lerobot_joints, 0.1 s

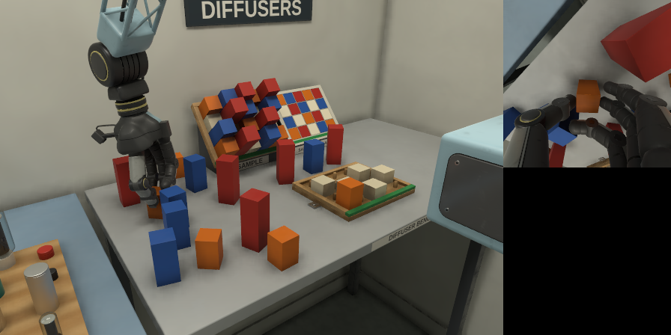R joints -34 59 -15 83 12 47 59, 740 291 922, -8 -12 -99, 74 -68 2, 38, tips 0 -31 176, 30 37 178, 0 31 178, -30 -17 149. Torso joints 656. Base. Camera 22 512 1286, 77 -50 -40, -55 -83 -2
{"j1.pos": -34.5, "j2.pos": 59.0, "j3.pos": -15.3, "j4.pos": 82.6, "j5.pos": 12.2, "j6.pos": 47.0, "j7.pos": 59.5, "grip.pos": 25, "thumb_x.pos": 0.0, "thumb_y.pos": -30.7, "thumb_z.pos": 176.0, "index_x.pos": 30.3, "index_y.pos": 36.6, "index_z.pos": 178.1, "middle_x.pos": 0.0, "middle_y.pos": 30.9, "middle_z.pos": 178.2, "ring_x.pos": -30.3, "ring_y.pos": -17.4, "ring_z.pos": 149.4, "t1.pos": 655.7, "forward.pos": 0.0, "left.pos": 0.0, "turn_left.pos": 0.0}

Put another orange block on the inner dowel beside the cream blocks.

{"j1.pos": -34.5, "j2.pos": 59.0, "j3.pos": -15.3, "j4.pos": 82.6, "j5.pos": 12.2, "j6.pos": 47.0, "j7.pos": 59.5, "grip.pos": 14, "thumb_x.pos": 0.0, "thumb_y.pos": -25.7, "thumb_z.pos": 175.7, "index_x.pos": 30.3, "index_y.pos": 36.1, "index_z.pos": 177.6, "middle_x.pos": 0.0, "middle_y.pos": 20.0, "middle_z.pos": 177.7, "ring_x.pos": -30.3, "ring_y.pos": -17.6, "ring_z.pos": 148.8, "t1.pos": 655.7, "forward.pos": 0.0, "left.pos": 0.0, "turn_left.pos": 0.0}
